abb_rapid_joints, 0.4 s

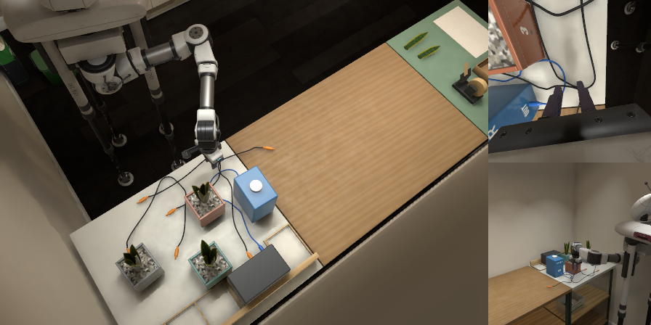R joints -97 101 91 115 83 82 51, 598 286 95, 6 2 -100, -93 -37 -6, 28. Torso joints 661. Base. Camera 1221 162 1465, -39 16 -91, 31 95 4
MoveAbsJ [-96.8,100.8,91.3,114.8,82.9,81.7,50.8], vmax, fine, tool0;
g_MoveTo 28.3;
Set_torso [660.9];
Set_base [0.0,0.0,0.0];

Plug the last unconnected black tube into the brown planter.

MoveAbsJ [-88.2,101.5,90.4,126.1,87.1,76.1,24.2], vmax, fine, tool0;
Set_base [0.2,0.1,0.0];
